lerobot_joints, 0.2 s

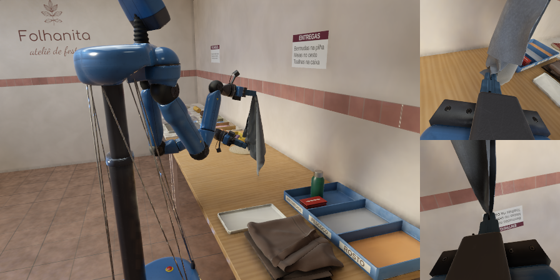R joints -37 27 129 -28 -81 -168, 586 34 514, 97 14 -21, -15 99 0, 2. L joints 2 -5 112 46 -53 -48, 569 102 209, 75 -56 -35, -60 -80 0, 2. Torso joints 727. Base. Camera -116 -1397 720, 29 92 -28, 95 -31 -4
{"right_j1.pos": -36.8, "right_j2.pos": 27.3, "right_j3.pos": 128.7, "right_j4.pos": -28.1, "right_j5.pos": -80.7, "right_j6.pos": -168.5, "right_grip.pos": 2, "left_j1.pos": 1.9, "left_j2.pos": -4.7, "left_j3.pos": 112.2, "left_j4.pos": 46.5, "left_j5.pos": -53.4, "left_j6.pos": -47.7, "left_grip.pos": 2, "t1.pos": 727.4, "forward.pos": 0.0, "left.pos": 0.0, "turn_left.pos": 0.0}

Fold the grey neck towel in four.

{"right_j1.pos": -36.8, "right_j2.pos": 27.3, "right_j3.pos": 128.7, "right_j4.pos": -28.1, "right_j5.pos": -80.7, "right_j6.pos": -168.5, "right_grip.pos": 0, "left_j1.pos": 1.9, "left_j2.pos": -4.7, "left_j3.pos": 112.2, "left_j4.pos": 46.5, "left_j5.pos": -53.4, "left_j6.pos": -47.7, "left_grip.pos": 0, "t1.pos": 727.4, "forward.pos": 0.0, "left.pos": -0.1, "turn_left.pos": 0.0}
